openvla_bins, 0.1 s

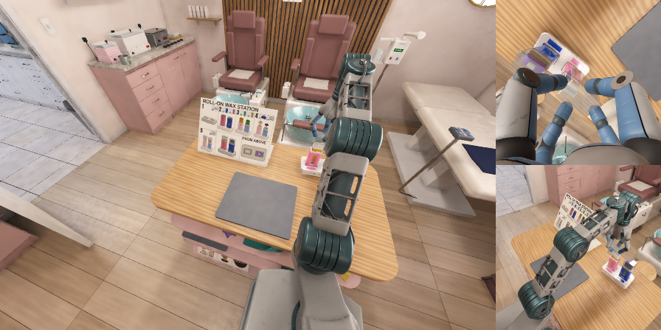R 324 -126 723, 0 68 73, -95 -23 21, 52, tips 0 -34 157, 26 0 156, 0 37 157, -26 0 155. Base. Camera 1566, 0 -67 -74

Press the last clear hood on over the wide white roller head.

129 124 136 130 125 124 60 128 128 128 128 128 128 128 128 128 128 128 128 128 128 128
